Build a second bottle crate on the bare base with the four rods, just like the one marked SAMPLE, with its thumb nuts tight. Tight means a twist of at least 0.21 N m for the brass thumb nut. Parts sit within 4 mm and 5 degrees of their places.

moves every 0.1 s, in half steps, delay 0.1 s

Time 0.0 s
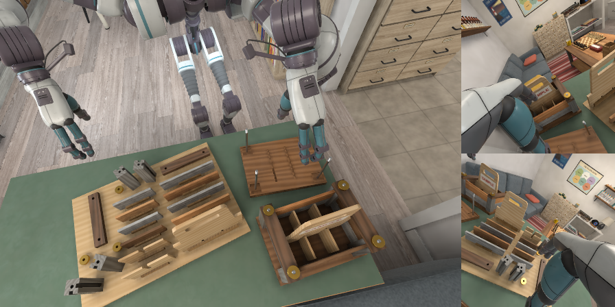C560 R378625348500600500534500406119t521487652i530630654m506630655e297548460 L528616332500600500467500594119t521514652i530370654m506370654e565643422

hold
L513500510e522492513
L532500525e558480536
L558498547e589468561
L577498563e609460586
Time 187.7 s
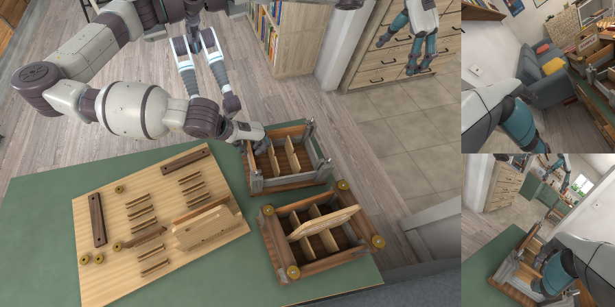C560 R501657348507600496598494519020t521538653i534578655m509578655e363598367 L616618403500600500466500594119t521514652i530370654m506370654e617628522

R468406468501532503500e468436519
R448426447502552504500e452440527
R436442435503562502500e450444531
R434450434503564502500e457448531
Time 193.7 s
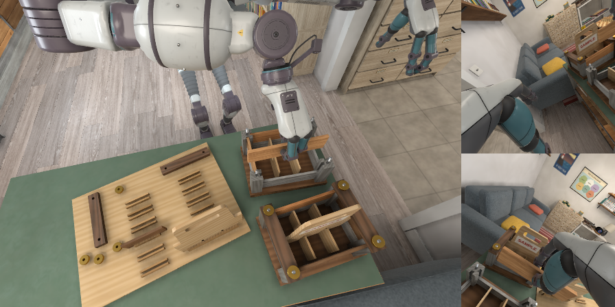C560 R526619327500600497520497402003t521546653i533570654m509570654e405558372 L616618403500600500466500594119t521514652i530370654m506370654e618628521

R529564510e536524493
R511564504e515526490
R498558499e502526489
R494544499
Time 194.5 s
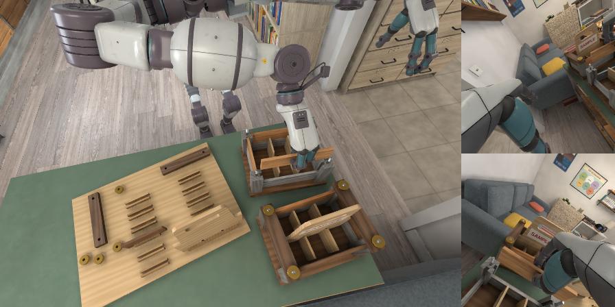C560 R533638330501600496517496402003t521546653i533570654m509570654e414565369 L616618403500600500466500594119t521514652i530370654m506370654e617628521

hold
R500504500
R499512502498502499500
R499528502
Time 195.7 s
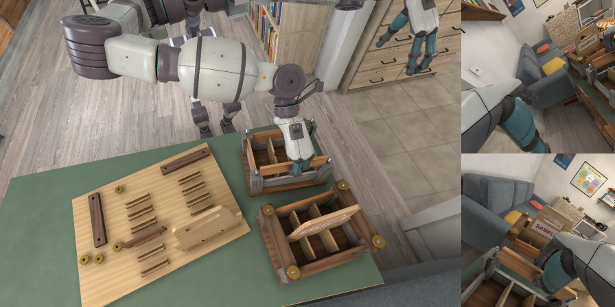C560 R533650330501600495517495401003t521546653i533570654m508570655e415571367 L616618403500600500466500594119t521514652i530370654m506370654e618628521

R500500500
R500504500
R503522499
R503542499499500502500
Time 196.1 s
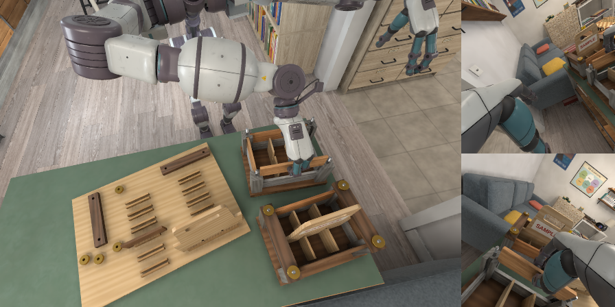C560 R533651330501600495516495401003t521546653i533570654m508570655e415571367 L616618403500600500466500594119t521514652i530370654m506370654e618628521

R503550499e514518496
R502546501
R499534502
R499522502
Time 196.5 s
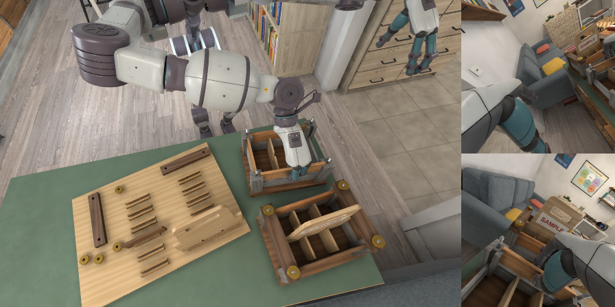C560 R533661330500600495516495401003t521546653i533570654m508570655e417575366 L616618403500600500466500594119t521514652i530370654m506370654e618628521

R500508500
hold
hold
R500500500t500510497i500495499m500495498
R500498500t501500500i500499500m500499500
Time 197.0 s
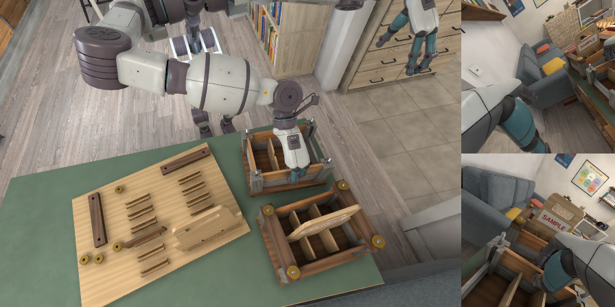C560 R533663330500600495516495401004t521545653i534570655m508570655e417577366 L616618403500600500466500594119t521514652i530370654m506370654e617628521

Rt500499500i500501500m500501500
hold
Rt500500499i500501500m500501500
Ri500501500m500501500
Rt500496500i500505500m500506500
Rt500493500i500507499m500507499
Rt500494501i500505500
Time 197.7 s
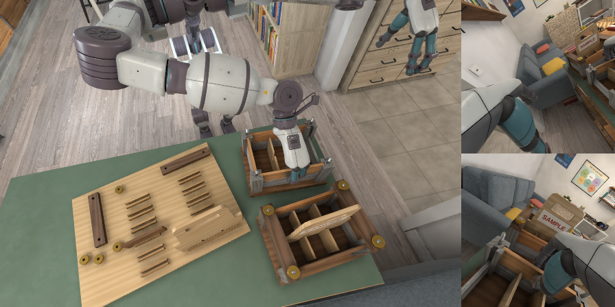C560 R533663330500600495516495401010t521543653i533573655m508573655e417577366 L616618403500600500466500594119t521514652i530370654m506370654e618628521

R500494500t500497500
R500470500m501500500
R497438498e489468507
R487406495500498500500t500501500e474446513
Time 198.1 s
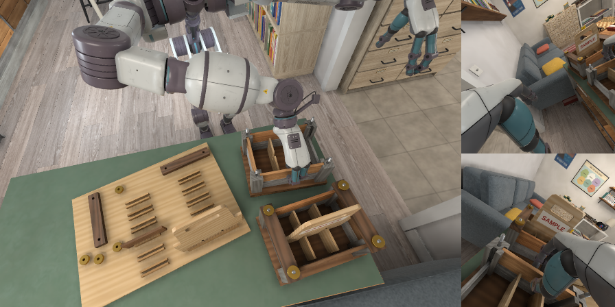C560 R533660330500600495516495402020t521537653i534578655m509578654e417576366 L616618403500600500466500594119t521514652i530370654m506370654e617628521

R475386490500496500500e461440515
R466376487e454444515
R461376484502496501500e452448516
R452382479502496501500e442452517
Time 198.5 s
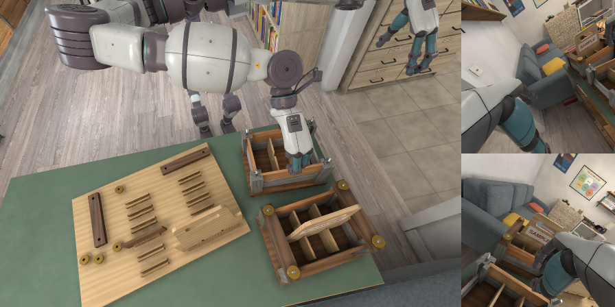C560 R529637328501600494518494402019t521538653i534578655m509578654e409564369 L616618403500600500466500594119t521514652i530370654m506370654e617628521

R439392474503496499500e434472510
R415416467503494499500e410506499
R394446459502492501500e395520497
R382480452502492501500e387522504
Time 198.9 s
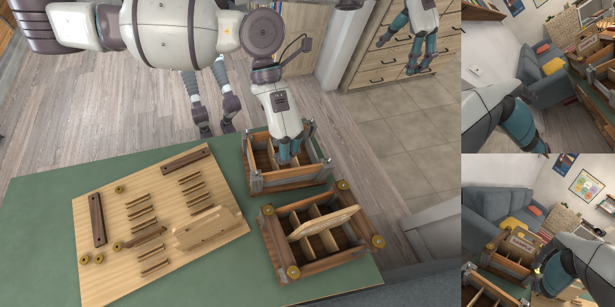C560 R515614323501600496522495403019t521538653i534578655m509578654e394559371 L616618404500600500466500594119t521514652i530370654m506370654e618628521

R377502452502492501500e388524509
R379518453502492501500e389534512
R381528454503492499500e395542513
R381534454503492499500e398540520
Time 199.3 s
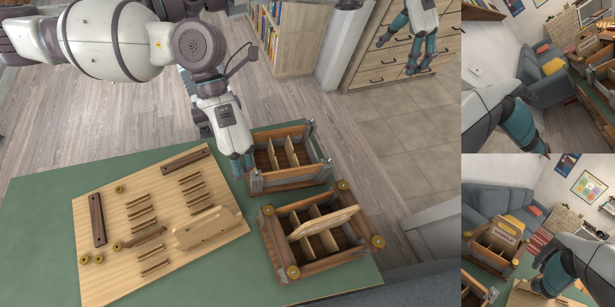C560 R489612313501600496528496404019t521538653i534578655m509578654e369565373 L616618403500600500466500594119t521514652i530370654m506370654e617628521

R381536454502492501500e405538524
R380536456502492501500e411540527
R383536455502494501500e417542528
R381534454502494501500e422540531
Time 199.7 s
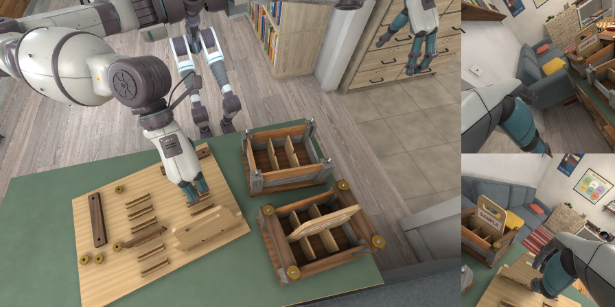C560 R463620303501600498534498406019t521538653i534578655m509578654e348574378 L616618403500600500466500594119t521514652i530370654m506370654e617628521

R383536455502492501500e431536532
R390544459502492501500e439538529
R404552463502494501500e447538527
R421562468e461538519
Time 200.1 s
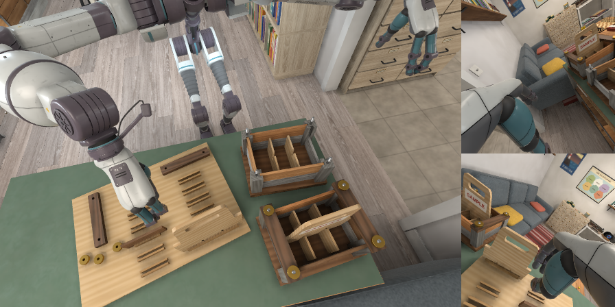C560 R437629294500600499540499408019t521538653i534578655m509578654e332582385 L616618403500600500466500594119t521514652i530370654m506370654e617628521

R438570476500498500500e470532515
R454572483500498500500
R465572489500498500500
R474570489
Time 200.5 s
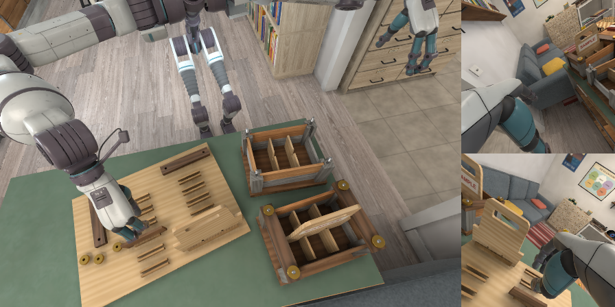C560 R423643288500600500542500409019t521538653i534578655m509578654e325589388 L616618403500600500466500594119t521514652i530370654m506370654e618628521

R477568491
R479568492e492516502
R479566492
R481560493500498500500
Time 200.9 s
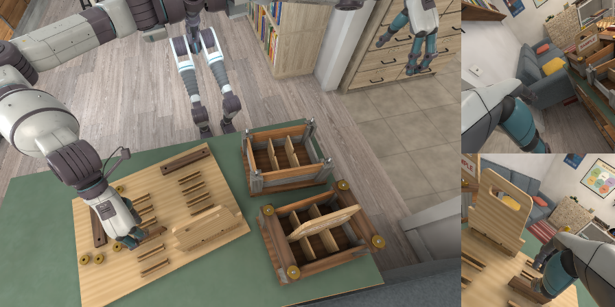C560 R418658286500600500542500409019t521538653i534578655m509578654e323595389 L616618403500600500466500594119t521514652i530370654m506370654e617628521

R484548495
R492526498
hold
R500500500
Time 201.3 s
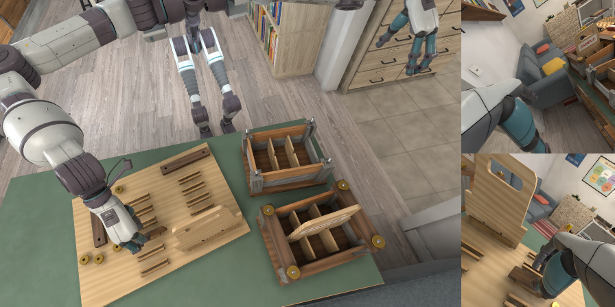C560 R414668285500600500543500410019t521538653i534578655m509578654e322599389 L616618403500600500466500594119t521514652i530370654m506370654e617628521

hold
hold
Re496514502
Re498528499
